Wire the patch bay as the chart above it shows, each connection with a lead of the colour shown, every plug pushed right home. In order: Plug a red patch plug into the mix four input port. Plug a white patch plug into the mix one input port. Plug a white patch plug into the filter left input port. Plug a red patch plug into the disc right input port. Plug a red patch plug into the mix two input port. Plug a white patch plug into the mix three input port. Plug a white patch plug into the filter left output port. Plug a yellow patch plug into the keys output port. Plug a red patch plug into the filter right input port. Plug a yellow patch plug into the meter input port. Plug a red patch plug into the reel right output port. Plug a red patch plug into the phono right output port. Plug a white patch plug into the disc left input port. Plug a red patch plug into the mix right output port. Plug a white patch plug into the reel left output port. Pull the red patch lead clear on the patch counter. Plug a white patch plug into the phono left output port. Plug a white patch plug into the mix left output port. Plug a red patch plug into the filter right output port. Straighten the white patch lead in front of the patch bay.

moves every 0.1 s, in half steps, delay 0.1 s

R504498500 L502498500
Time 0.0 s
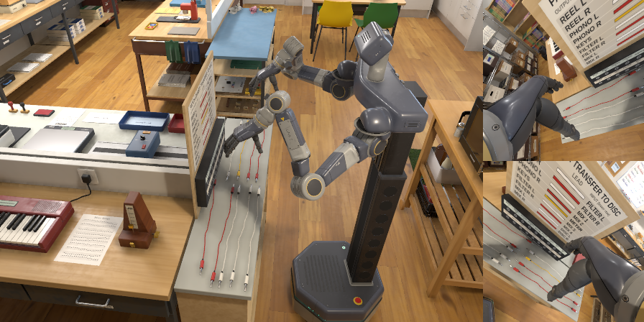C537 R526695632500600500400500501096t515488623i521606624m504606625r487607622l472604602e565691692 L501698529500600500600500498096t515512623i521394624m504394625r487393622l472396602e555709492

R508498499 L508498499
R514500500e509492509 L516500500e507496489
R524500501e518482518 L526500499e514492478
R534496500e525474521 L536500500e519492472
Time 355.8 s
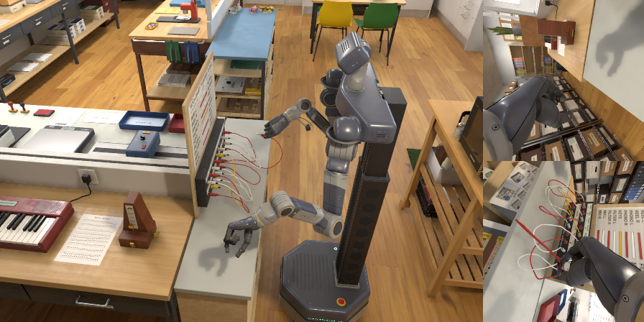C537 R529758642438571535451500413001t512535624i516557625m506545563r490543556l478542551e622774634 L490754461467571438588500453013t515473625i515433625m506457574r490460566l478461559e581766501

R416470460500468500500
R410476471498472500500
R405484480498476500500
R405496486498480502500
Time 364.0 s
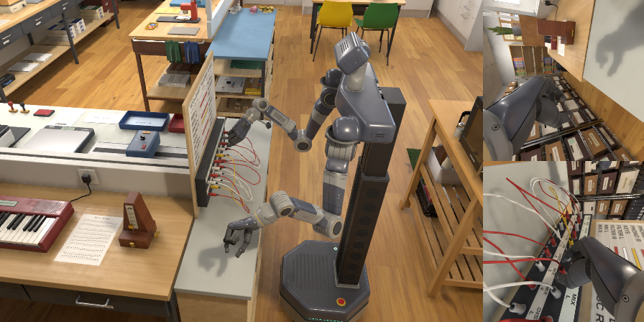C537 R486759630430571510486500401013t515527625i515567625m507543572r490540565l478539557e578771649 L490754461467571438588500453013t515473625i515433625m506457574r490460566l478461559e581766501

R526484515500504500500m500501502
R537476536500512500500l501500501
R548474561500520500500
R550480580500528500500
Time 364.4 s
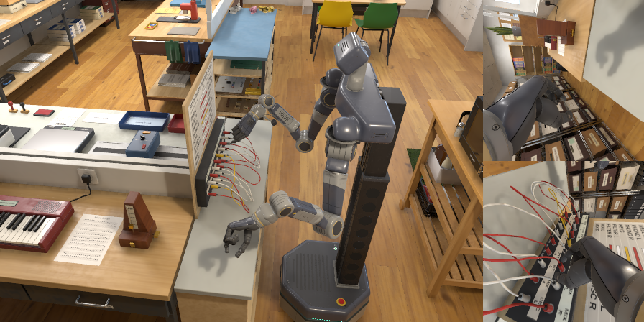C537 R492755635431571514480500402013t515527625i515567625m507543574r490540566l479539559e581772649 L490755461467571438588500453013t515473625i515433625m506457574r490460566l478461559e581766501

R546488591500530500500
R540494596500530500500
R538494598500532500500
R539496600500532498500
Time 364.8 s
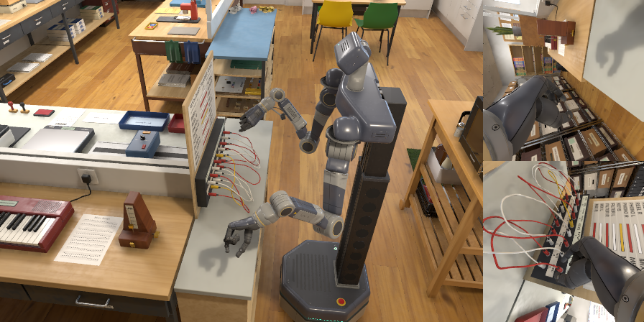C537 R502753655435570529459500409013t515527625i515567625m507543574r490540566l479539559e587773649 L490754461467571438588500453013t515473625i515433625m506457574r490460566l478461559e581766501

R539500602500532498500
R537502602500532500500
R535500600500532500500
R533498601500532500500
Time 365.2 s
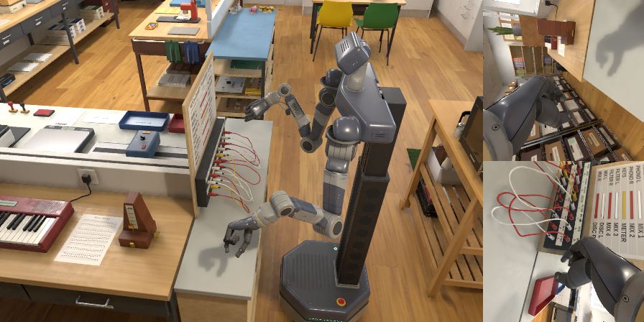C537 R510753678445571544438500422013t515527625i515567625m507543574r490540566l479539559e589774650 L490754461467571438588500453013t515473625i515433625m506457574r490460566l478461559e581766501

R533500603500532500500
R533500603502532500500
R533498601502532500500
R531500599500532500500
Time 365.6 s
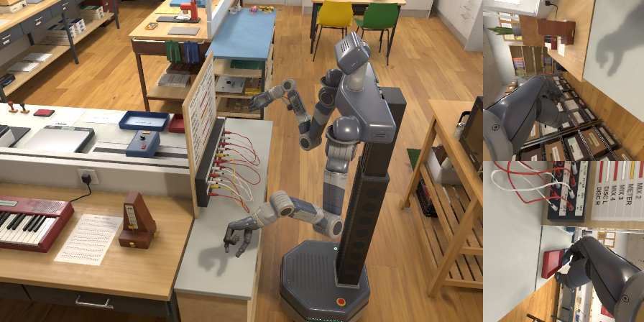C537 R517753701457571556421500439013t515527625i515567625m507543574r490540566l479539559e588773653 L490754461467571438588500453013t515473625i515433625m506457574r490460566l478461559e581766501

R529502601500534500500
R527504601500534500500
R527504599502532500500
R524504594502528500500
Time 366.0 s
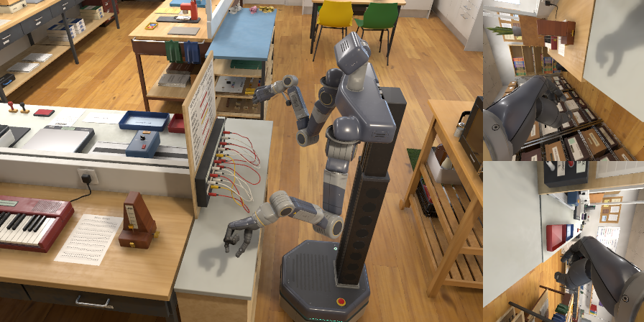C537 R524754724472571564408500460013t515527625i515567625m507543574r490540566l479539559e585771659 L490754461467571438588500453013t515473625i515433625m506457574r490460566l478461559e581766501

R520504578500524500500
R515504559500520500500
R513502541502514500500
R509500523502508502500
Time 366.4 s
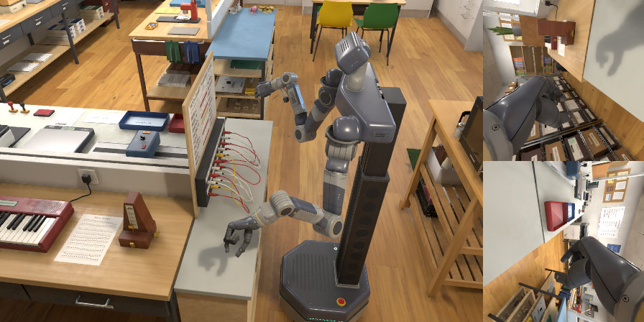C537 R528755740484571568403500477013t515527625i515567625m507543574r490540566l479539559e583769664 L490754461467571438588500453013t515473625i515433625m506457574r490460566l478461559e581766501

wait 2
R502498500500500500500
hold
R501498494500498500500t500505500i500495500
R502498482500494500500
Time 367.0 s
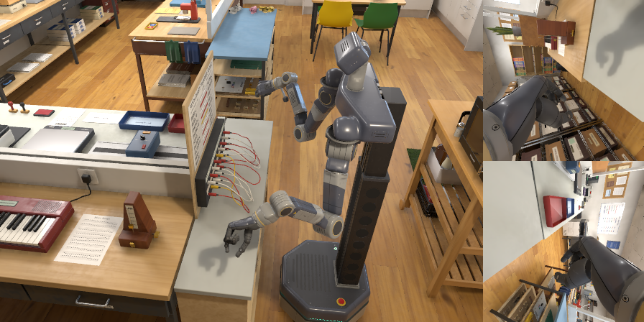C537 R529755742485571569402500479013t515527625i515567625m507543574r490540566l479539559e583769664 L490754461467571438588500453013t515473625i515433625m506457574r490460566l478461559e581766501

R499496460500488500500t500503499i500498499
R498494434500482500500t500508498i501493498m500500499r500500499
R495492414500478500500t500501500i500499500m499500500r500500501
R494490402500474500500
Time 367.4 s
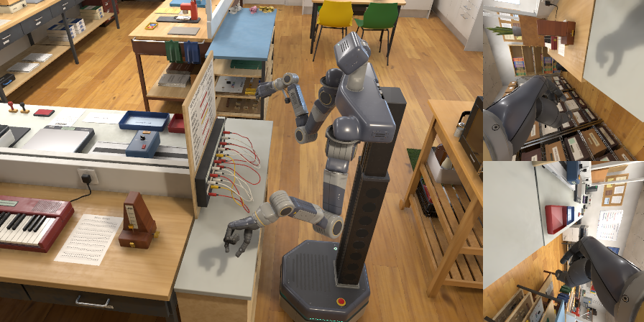C537 R528754733479571567404500471005t515533624i516561624m507544574r490540566l479539559e584770662 L490754461467571438588500453013t515473625i515433625m506457574r490460566l478461559e581766501

R493488396500472500500
R491492394500470500500
R491494394498470500500
R491494396498472500500r500500499
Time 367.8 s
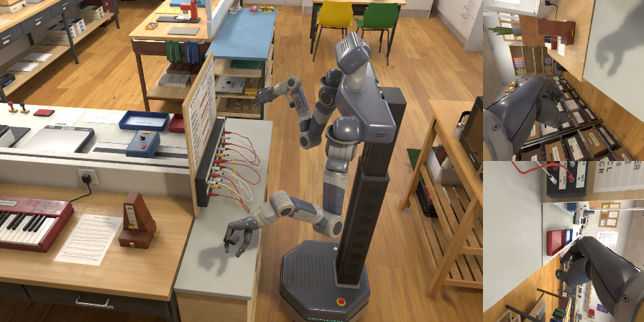C537 R526752710466570562412500452005t515533625i515561625m506544574r490540567l479539559e589773655 L490754461467571438588500453013t515473625i515433625m506457574r490460566l478461559e581766501

R491494398498472500500
R491494398500472500500
R491494396500474500500
R493492394498474500500
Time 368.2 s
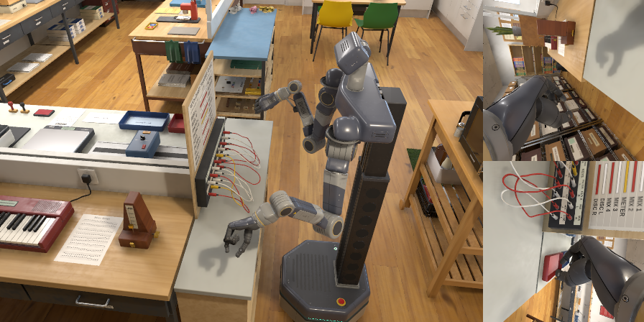C537 R523751687453570554425500434005t515532625i515561625m506544574r490540566l479539559e593775649 L490754461467571438588500453013t515473625i515433625m506457574r490460566l478461559e581766501

R491490396498474500500
R489492399500474500500
R489492399500474500500
R489492399498474500500
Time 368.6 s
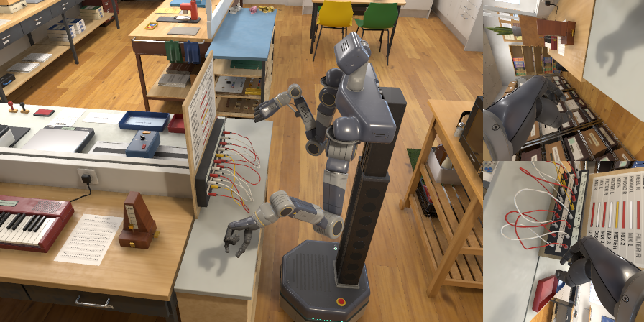C537 R520749663444570544439500421005t515532625i515561625m506544574r490540566l479539559e596775646 L490754461467571438588500453013t515473625i515433625m506457574r490460566l478461559e581766501

R488494401498476500500
R488496401500478500500
R487496399500478500500
R487496399498478500500
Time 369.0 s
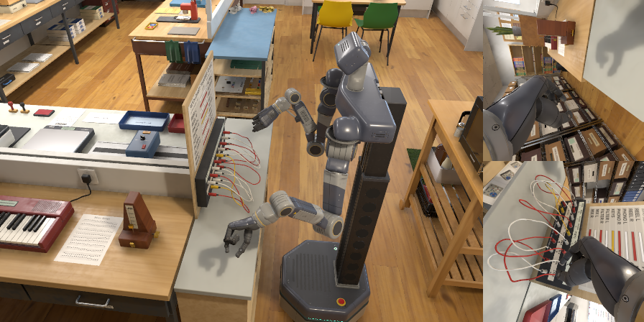C537 R516748640437571533454501411005t515532625i515561625m506544574r490540566l479539559e594775645 L490754461467571438588500453013t515473625i515433625m506457574r490460566l478461559e581766501

R490498401498480500500
R492500400500482500500
R489502399500482502500
R485506399498482502500
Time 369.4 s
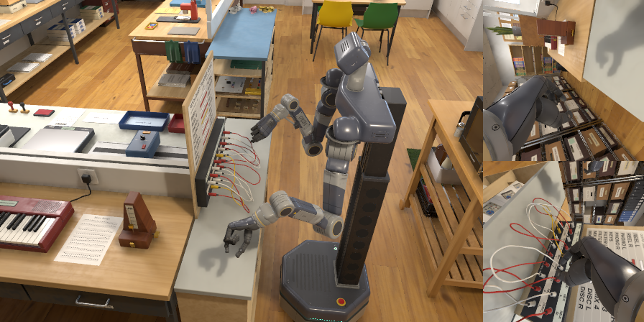C537 R513748617434571523468501405005t515532625i515561625m506544574r490540566l479539559e588774645 L490754461467571438588500453013t515473625i515433625m506457574r490460566l478461559e581766501

R479508400498482500500
R472512403498482500500
R461522414498484502500
R448538436498488502500
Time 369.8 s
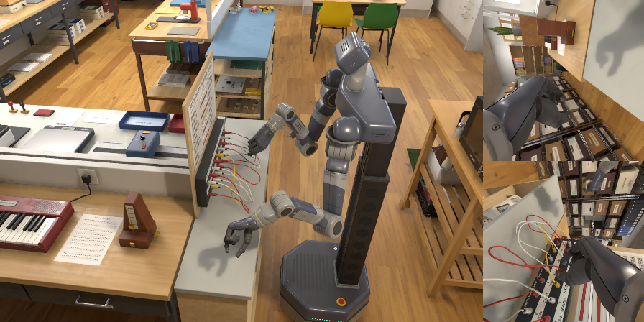C537 R508750594431571514480501402005t515532625i515561625m506544574r490540566l479539559e580772642 L490754461467571438588500453013t515473625i515433625m506457574r490460566l478461559e581766501

R436552460500492500500
R429560481
R431560493
R437554498
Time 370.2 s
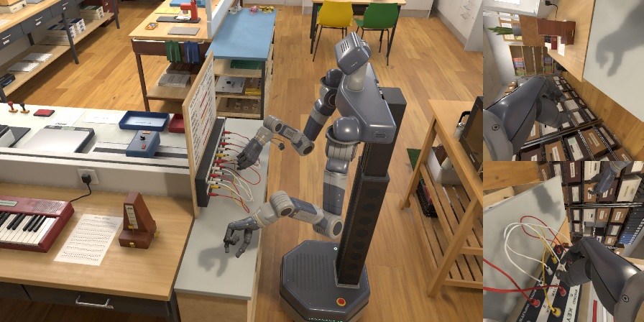C537 R494760583430571510487501401005t515532625i515561625m506544574r490540566l479539559e576771641 L490754461467571438588500453013t515473625i515433625m506457574r490460566l478461559e581766501

R452542500
R466528502
R480516502
hold
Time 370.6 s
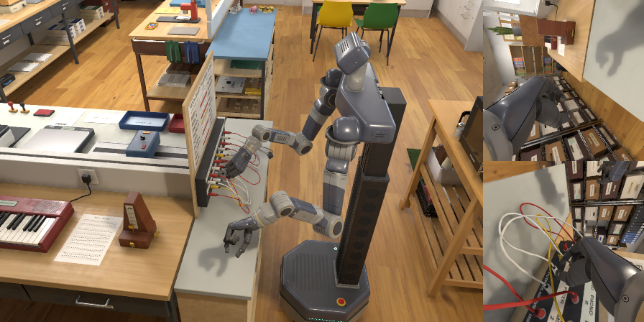C537 R483770582430571510487501401005t515532625i516561625m506544574r490540566l479539559e574770641 L490755461467571438588500453013t515473625i515433625m506457574r490460566l478461559e581766501

R500500502
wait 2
Ri500500501
R500500502
R496504500498500500500
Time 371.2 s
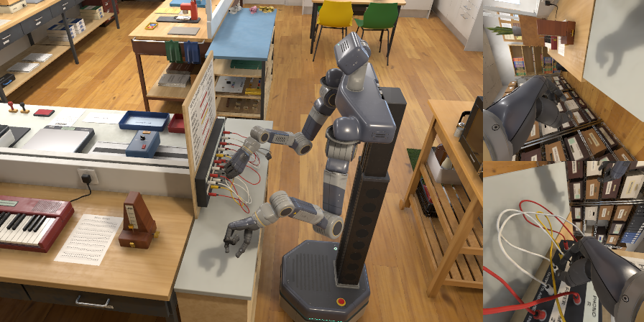C537 R482771582430571510487501401005t515532625i516561626m506544574r490540566l479539559e574770641 L490755461467571438588500453013t515473625i515433625m506457574r490460566l478461559e581766501

R494506501
R494506501
R494508501
R496508499i500501499
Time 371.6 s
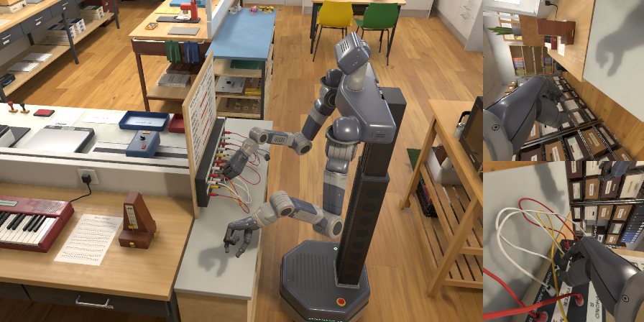C537 R480772581430571509487500401005t515532625i516561626m506544574r490540566l479539559e574769641 L490754461467571438588500453013t515473625i515433625m506457574r490460566l478461559e581766501

R496508499i499501499
R496508499r500500501
R494510499500502500500
R494510499
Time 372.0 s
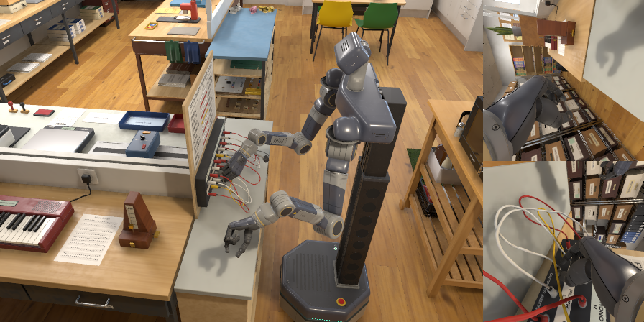C537 R479774581430571509486500401005t515532625i516561625m506544575r490540565l479539559e573769641 L490754461467571438588500453013t515473625i515433625m506457574r490460566l478461559e581766501

R494512501i499502500
R494512503
hold
hold
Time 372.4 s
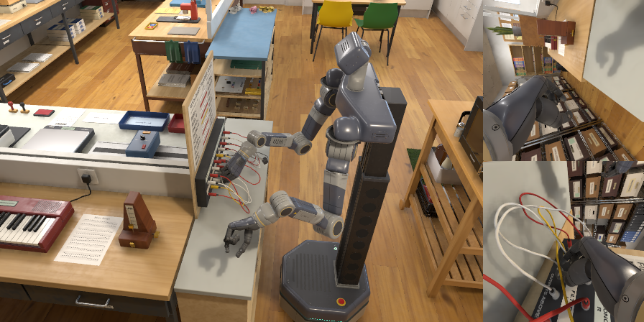C537 R478776580430570510486499401005t515532625i515561625m506544575r490540565l479539559e573769641 L490754461467571438588500453013t515473625i515433625m506457574r490460566l478461559e581766501

Rt500502500i499502501
R498504502500500498500t500506500i500497501
hold
Ri501494500
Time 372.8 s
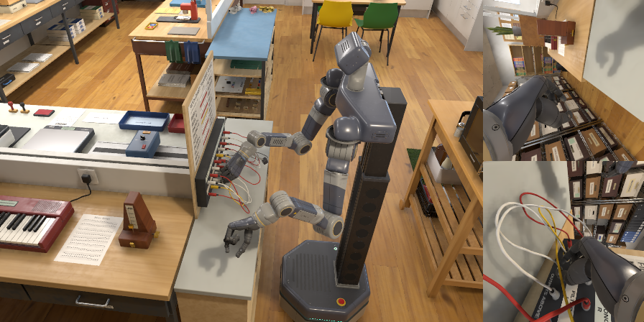C537 R478776580430570509486499401001t515536625i515561626m506544574r490540565l479539559e573769641 L490754461467571438588500453013t515473625i515433625m506457574r490460566l478461559e581766501

Rt500506498i501493498m500500499r500501500
Rt500501500i501497500m501500500r500500501
Rl500500501
hold
R498504502
R497504504t500500499r499501502
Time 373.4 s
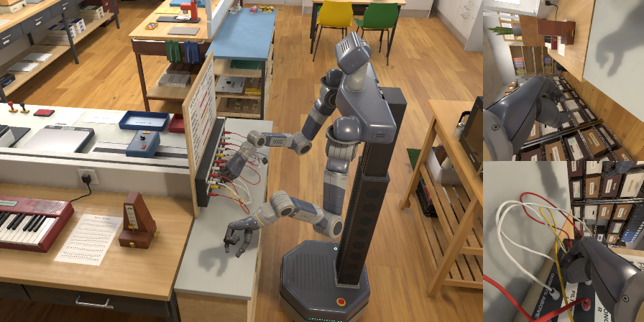C537 R478776580430570509486499401000t515538625i517556626m507544574r490540565l479539559e573769641 L490754461467571438588500453013t515473625i515433625m506457574r490460566l478461559e581766501

R495504505
hold
R493504505i499500499
R491504505
R491504505r500500502
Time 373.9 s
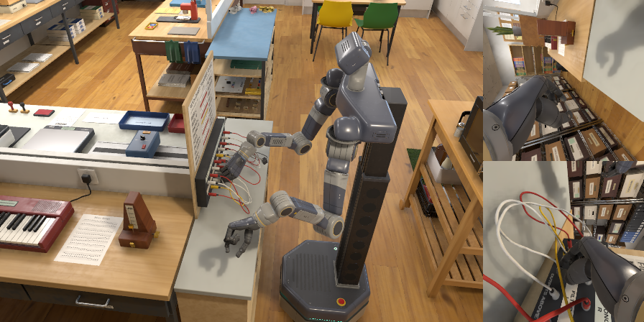C537 R477776580429570509486499401000t515538624i516556626m507544574r490540566l479539559e573769641 L491754461467571438588500453013t515473625i515433625m506457574r490460566l478461559e581766501

R489504505i500499500r500500501
R487504506t500505499i501494499m499500499r500500499l500501500
R485504506t500506498i501493498m500500497r500500497l500501498
Ri501494498r500500497l500500498
R485504508t500506498m500500497r500500497l500500498
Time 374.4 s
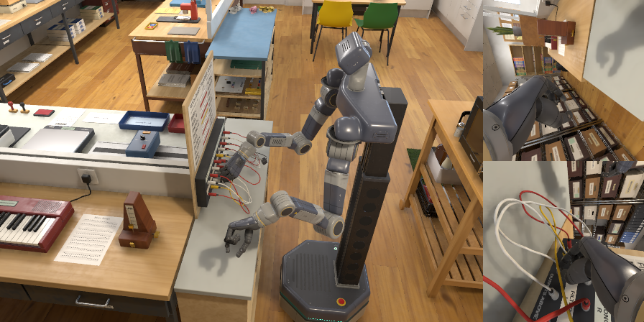C537 R477776580429570509487499401000t515538624i516553625m506544573r490540564l479540557e573769641 L491754461467571438588501453013t515473625i515433625m506457574r490460566l478461559e581766501

R483504508m500500497r500500497l500501498
R483502510t500506499m500500497r500501498
R481502510m500500497l500501499
Rt500505499m500500497r500501499
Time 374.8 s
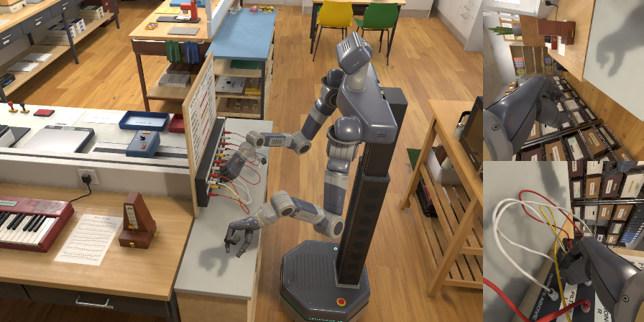C537 R476775580429570509487500401000t516538624i517552625m506544569r490540560l479541553e572768640 L491754461467571438588501453013t515473625i515433625m506457574r490460566l478461559e581766501

R498502502500500500500t499504499i500498500r500501499
Ri500499500r500501500l500499501
Rm500500501l500499502
Ri500498499r500500501
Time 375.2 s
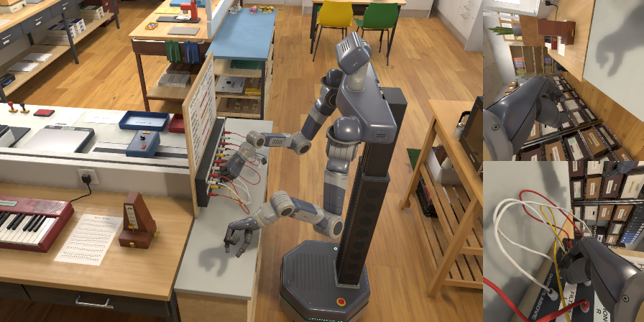C537 R476775580429569510487500401000t516538624i517552625m507544566r490541559l479541553e572769640 L490754461467571438588500453013t515473625i515433625m506457574r490460566l478461559e581766501

hold
hold
R500502502m500500501
R504500501t499502499i500501500m500500502r500500502l500500502
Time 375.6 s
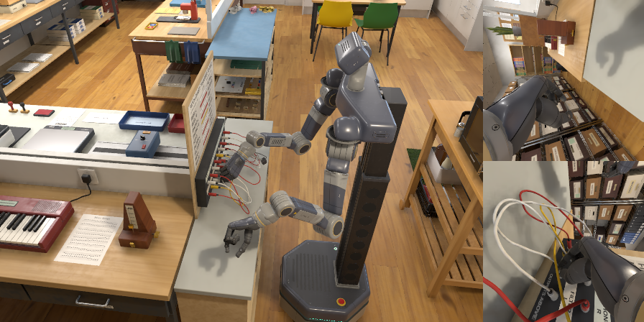C537 R477775580429570509487500401000t516538624i517552625m507544567r490541560l479540554e572769640 L490754461467571438588500453013t515473625i515433625m506457574r490460566l478461559e581766501

R510500501t499498500i499506501m500500505r499500503l500499504
R514498500t500495500i499509501m500500505r499500504l500499504
R519490504t501495500m500499504r500501504l500499504
R523482505m500500502r500500503
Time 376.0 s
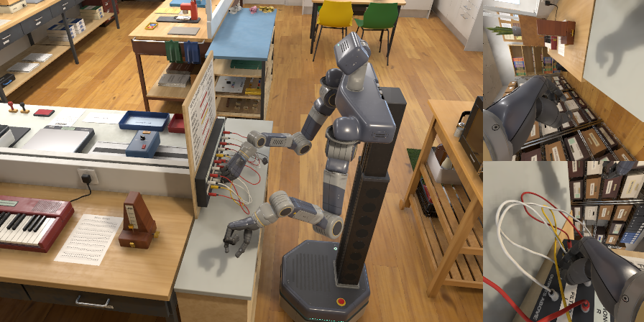C537 R478775580429570509487500401000t515536624i516557625m507544572r490541562l478539557e573769640 L490755461467571438588500453013t515473625i515433625m506457574r490460566l478461559e581766501

R523476507
R519474508r500499501
R511484507
R504494503l501500500
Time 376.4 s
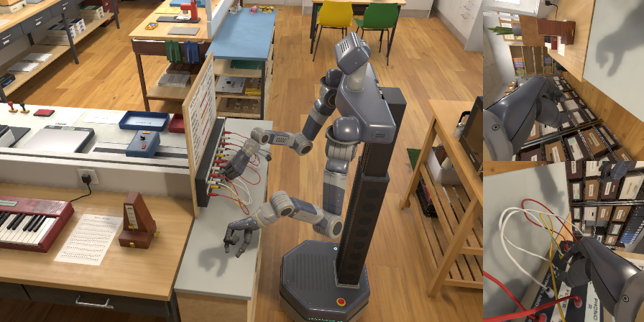C537 R482771581429570509487500401005t515532624i516561626m507544574r490541565l478539560e575770641 L490754461467571438588500453013t515473625i515433625m506457574r490460566l478461559e581766501

hold
hold
R504500501500500504500
R504502501501500508500
R506504501502500516500
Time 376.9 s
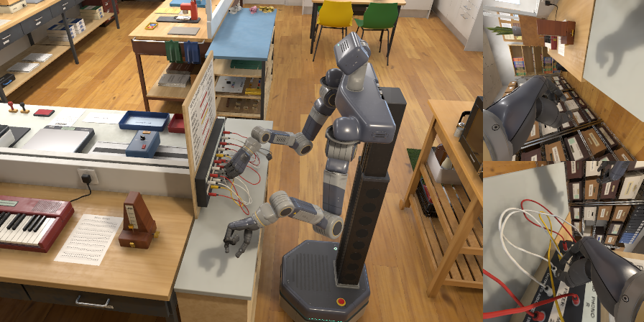C537 R483770581429569509487500401005t515532624i516561626m507544574r490541566l479539560e575770641 L490755461467571438588500453013t515473625i515433625m506457574r490460566l478461559e581766501

R506506501503500524500
R506510501504500530500
R502510502504502534500
R500512500504502534500
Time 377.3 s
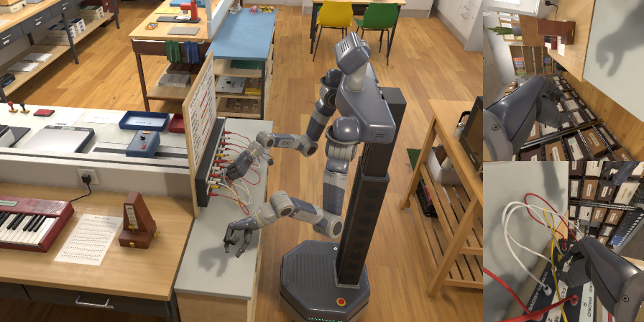C537 R483772581418557511487500401005t515532624i516561626m507544574r490541566l479539560e583773642 L490754461467571438588500453013t515473625i515433625m506457574r490460566l478461559e581766501

R500512500504500532500
R500512502505500528500
R500510502503500522500
R502506500502500516500
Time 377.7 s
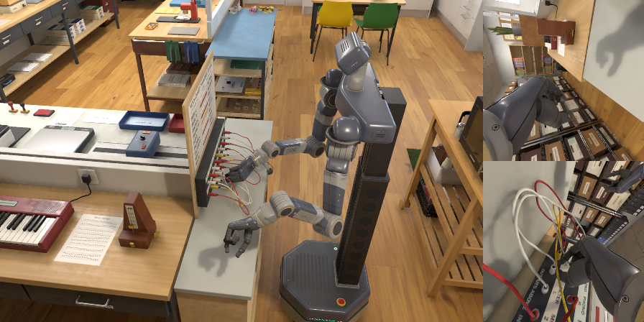C537 R482773581408536513486500401005t515532624i516561626m507544574r490541566l479539560e592775642 L490754461467571438588500453013t515473625i515433625m506457574r490460566l478461559e581766501

R500504502501500510500
hold
hold
hold
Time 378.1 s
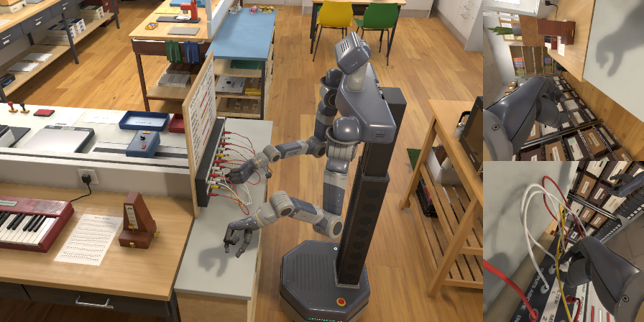C537 R481774581405528514486500401005t515532624i516561626m507544574r490541566l479539560e595775642 L490754461467571438588500453013t515473625i515433625m506457574r490460566l478461559e581766501

R502502502
R498504500
R496506500
R494508501500500502500
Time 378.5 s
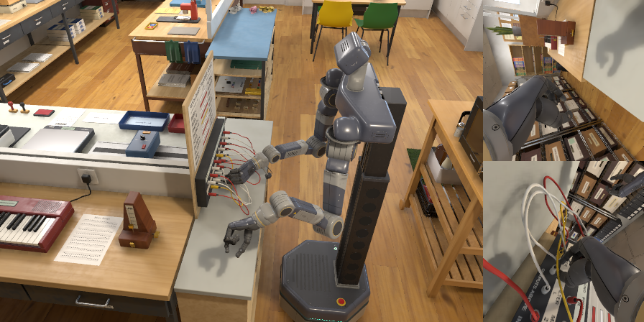C537 R481775581405528514486500401005t515532624i516561626m507544574r490541566l479539560e594775642 L490754461467571438588500453013t515473625i515433625m506457574r490460566l478461559e581766501

R492506501
R492504501
R492504501t499502500i500497500
R494502503t499504500i500495500
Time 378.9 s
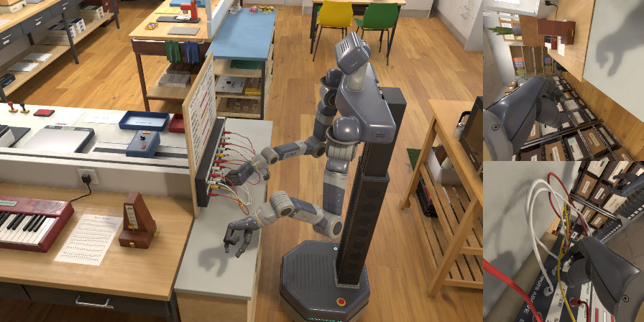C537 R479777580405528514486500401005t515532624i516561626m507544574r490541566l479539560e593775642 L490754461467571438588500453013t515473625i515433625m506457574r490460566l478461559e581766501

Rt500504500
Rt500504500
R502498502t501503499i501494498l500500499
R500498502t501507498i502490497m500500497r500500497l500500498
